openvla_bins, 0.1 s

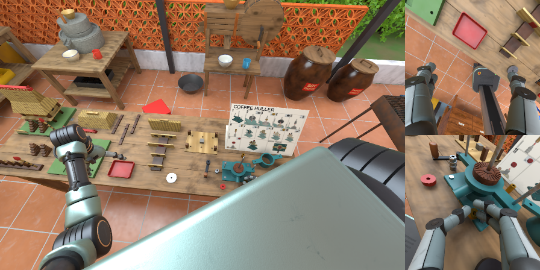R 244 258 884, -53 -25 81, 61 -78 16, 5, tips 0 -11 144, 12 9 145, -12 14 146. L -429 132 709, 0 54 84, 90 -37 24, 126, tips 0 75 145, 12 -74 147, -12 -74 147. Base. Head -26 57. Camera 1680, 0 -54 -84

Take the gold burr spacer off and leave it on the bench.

128 128 128 128 128 128 4 128 129 128 128 128 128 128 128 128 128 128 128 128 128 128 255 128 128 128 128 128 128 128 128 128 128 128 128 128 128
